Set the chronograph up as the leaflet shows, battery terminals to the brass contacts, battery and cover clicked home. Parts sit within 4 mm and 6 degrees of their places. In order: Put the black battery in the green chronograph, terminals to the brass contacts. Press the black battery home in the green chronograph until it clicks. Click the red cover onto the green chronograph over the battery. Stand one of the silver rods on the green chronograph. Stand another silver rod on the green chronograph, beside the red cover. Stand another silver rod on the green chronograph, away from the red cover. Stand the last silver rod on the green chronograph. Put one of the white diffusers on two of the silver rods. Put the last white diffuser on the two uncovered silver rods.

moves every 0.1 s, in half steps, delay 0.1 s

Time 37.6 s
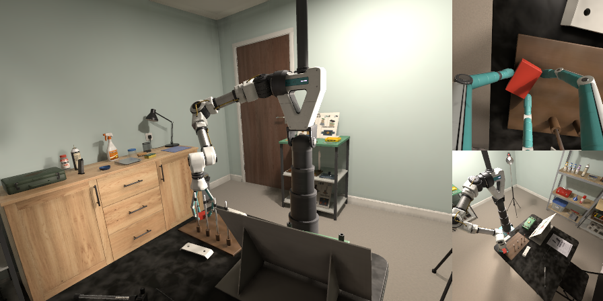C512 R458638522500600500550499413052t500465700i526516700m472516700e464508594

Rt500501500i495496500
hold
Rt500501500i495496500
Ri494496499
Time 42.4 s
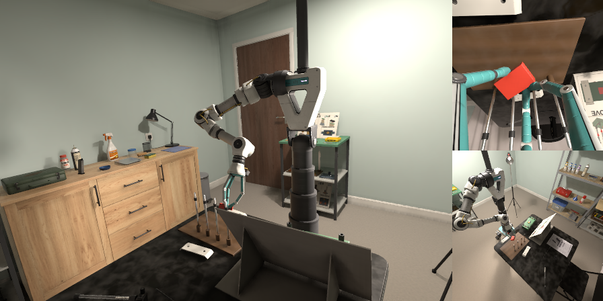C512 R500616493475588461530469410031t500458698i493507697m486504696e469524590

R625498418484516473500e528562428
R625500418486516473500e532562426
R623502415488514471500e538562423
R621502413492514471500e543558417
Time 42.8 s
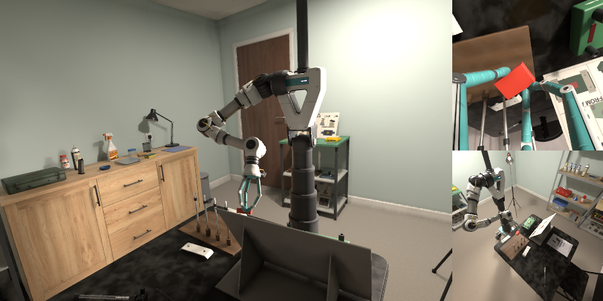C512 R519616479484588455517458411031t500458698i493507697m486504696e474534578

R619500411502516472500e544550399
R615500411514516473500e550540378
R609500412528518476500e556528356
R605500416538518479500e564516345
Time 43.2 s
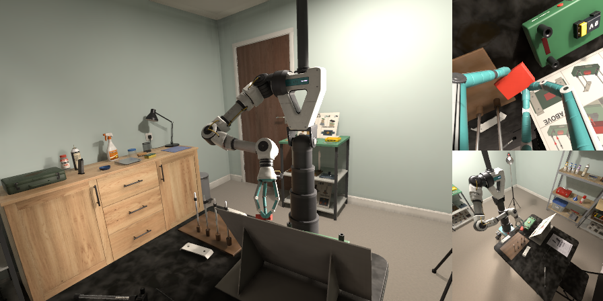C512 R538617466493592461503461408031t500458698i493507697m486504696e482542559

R603502420543518483500e577508340
R602502422545516488500
R602504424547516492500
R600506424546514496500
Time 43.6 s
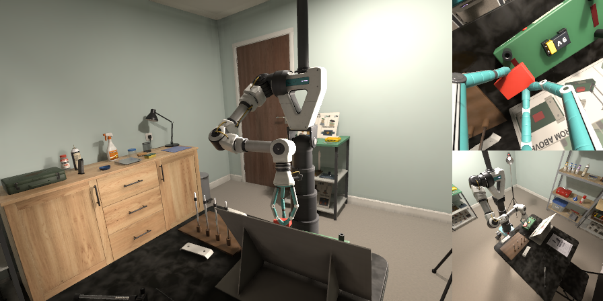C512 R553619454498599484491484402031t500458698i493507697m486504696e495543534

R596508431540512499500
R585510441532508501500
R572512454522506502500
R559514463
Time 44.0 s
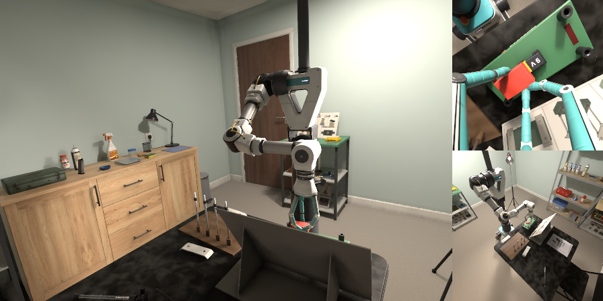C512 R567621446499600504486504401031t500459698i493507697m486504696e513542515

R544516473
R531516482
R517512491500500500500
hold
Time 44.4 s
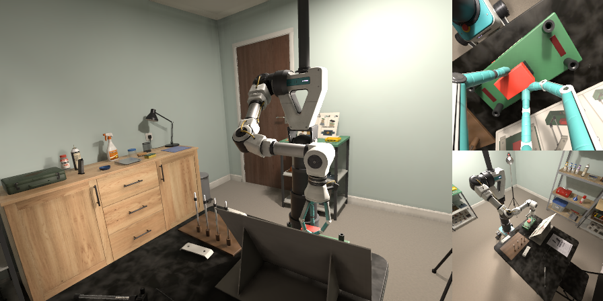C512 R573624442498600506485506401031t500459698i493507697m486504696e521542511

hold
hold
R502498500
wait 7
R502500502496498500500
R502502504
